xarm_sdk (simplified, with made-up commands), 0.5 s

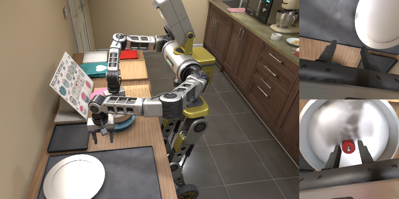R 429 12 106, 0 0 -100, -99 -17 0, 41. L 522 302 164, 1 0 -100, 99 -15 1, 60. Base. Camera 506 1025 921, -21 -77 -60, -96 26 0
right.set_servo_cartesian([428.6, 12.2, 106.3, -180.0, -0.1, -80.2])
right.set_gripper_position(319)
left.set_servo_cartesian([521.8, 301.8, 163.8, 179.3, -0.2, 81.6])
left.set_gripper_position(461)
base.move(0.0, 0.0, 0.0)

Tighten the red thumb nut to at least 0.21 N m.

right.set_servo_cartesian([429.1, 12.2, 106.6, -179.9, -0.1, -17.7])
left.set_servo_cartesian([522.0, 301.7, 163.9, 179.3, -0.2, 81.6])
base.move(0.1, 0.1, 0.0)
